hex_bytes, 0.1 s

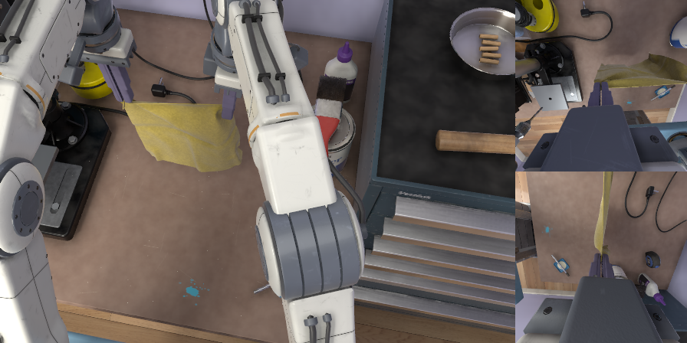R -56 668 445, -14 99 3, 19 0 98, 2. L -226 667 475, 0 100 0, 98 0 -19, 2. Camera 924, -1 89 45, 100 1 0

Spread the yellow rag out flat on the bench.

800800800800800800F67800800800800800800F32
